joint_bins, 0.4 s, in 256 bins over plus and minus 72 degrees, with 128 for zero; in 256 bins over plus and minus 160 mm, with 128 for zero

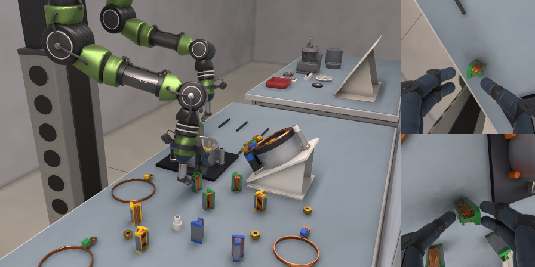R joints -4 -9 84 -18 -83 -65, 383 -191 848, 10 33 -94, 30 89 35, 33, tips 0 -26 145, 12 25 146, -12 25 146. L joints -8 -21 101 15 -67 131, 304 196 892, -21 28 -94, 56 -75 -35, 34, tips 0 26 145, 12 -25 147, -12 -25 146. Torso joints 841. Base. Camera 623 -1099 1365, -22 90 -38, 97 24 0

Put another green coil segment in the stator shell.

128 128 128 128 128 128 51 128 131 128 128 125 128 128 125 128 128 128 128 128 128 128 69 128 128 128 128 128 128 128 128 128 128 128 128 128
